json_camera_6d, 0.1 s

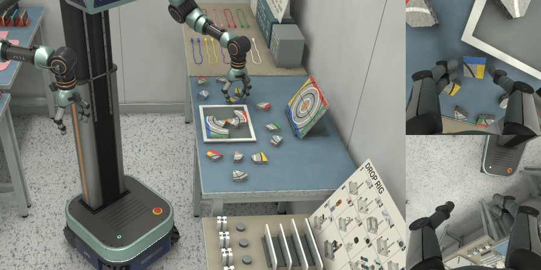R -429 -37 1634, -2 80 60, 54 -50 68, 70, tips 0 -44 146, 12 43 147, -12 43 147. L 138 -159 2067, -2 80 60, -89 26 -38, 54, tips 0 36 145, 12 -35 147, -12 -35 147. Base. Camera 1111, 4 -81 -59
{"right": {"position": [-0.429, -0.037, 1.634], "rotation": [-0.843, -0.338, 0.420, 0.538, -0.497, 0.681], "gripper": 0.070, "thumb": [0.000, -0.044, 0.146], "index": [0.012, 0.043, 0.147], "middle": [-0.012, 0.043, 0.147]}, "left": {"position": [0.138, -0.159, 2.067], "rotation": [0.459, 0.539, -0.706, -0.888, 0.262, -0.377], "gripper": 0.054, "thumb": [0.000, 0.036, 0.145], "index": [0.012, -0.035, 0.147], "middle": [-0.012, -0.035, 0.147]}, "base": [0.000, 0.000, 0.000]}

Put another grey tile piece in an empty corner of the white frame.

{"right": {"position": [-0.430, -0.037, 1.634], "rotation": [-0.843, -0.338, 0.419, 0.538, -0.497, 0.681], "gripper": 0.071, "thumb": [0.000, -0.044, 0.146], "index": [0.012, 0.043, 0.147], "middle": [-0.012, 0.043, 0.147]}, "left": {"position": [0.137, -0.154, 2.071], "rotation": [0.455, 0.537, -0.710, -0.890, 0.259, -0.375], "gripper": 0.054, "thumb": [0.000, 0.037, 0.145], "index": [0.012, -0.035, 0.147], "middle": [-0.012, -0.035, 0.147]}, "base": [0.000, 0.000, 0.000]}
